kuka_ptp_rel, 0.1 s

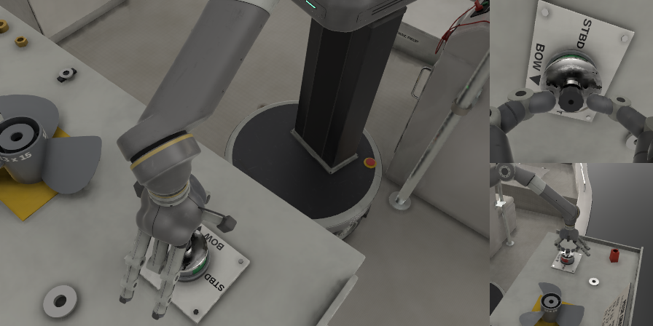R joints -43 58 -22 69 4 67 -29, 652 355 85, 0 0 -100, 87 49 0, 35, tips 0 -30 158, 30 123 159, 0 28 160, -30 124 157. Torso joints 806. Camera 760 698 816, -33 -47 -82, -82 57 1

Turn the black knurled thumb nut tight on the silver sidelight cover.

PTP_REL {A1 1.66, A2 -0.31, A3 3.02, A4 -0.08, A5 -2.82, A6 -0.51, A7 -10.29}
